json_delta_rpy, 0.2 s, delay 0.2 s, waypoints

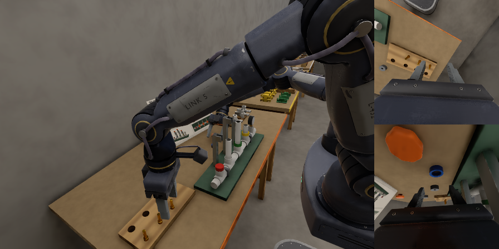R 620 -174 65, 0 71 -71, -100 1 0, 63. L 441 420 241, 0 0 -100, -36 93 0, 55. Base. Camera 182 667 628, 53 -72 -45, -83 -55 -9

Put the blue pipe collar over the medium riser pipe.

{"right": {"position": {"x": -2.2, "y": 3.3, "z": -40.0}, "rotation": {"roll": -0.1, "pitch": 0.1, "yaw": -0.1}}, "left": {"position": {"x": -0.2, "y": 0.0, "z": -0.2}}, "base": {"forward": -0.1, "left": 0.4, "turn_left": 0.0}}
